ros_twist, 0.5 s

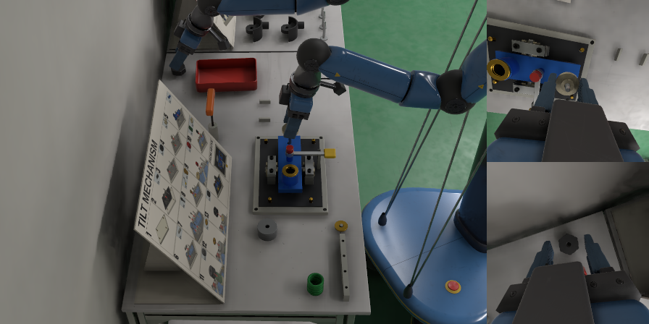R 676 -512 56, 41 -28 -87, -56 -83 0, 56. L 533 -91 98, 20 -9 -98, -44 -90 0, 40. Base. Camera 1071 986 1286, -24 -63 -74, -92 40 -4

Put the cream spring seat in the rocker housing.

right_twist: {linear: {x: 0.000, y: 0.000, z: 0.000}, angular: {x: 0.00, y: 0.00, z: 0.00}}
right_gripper: {position: 0.056}
left_twist: {linear: {x: 0.001, y: 0.000, z: -0.076}, angular: {x: 0.00, y: 0.00, z: 0.00}}
left_gripper: {position: 0.031}
cmd_vel: {linear: {x: 0.000, y: 0.000}, angular: {z: 0.000}}
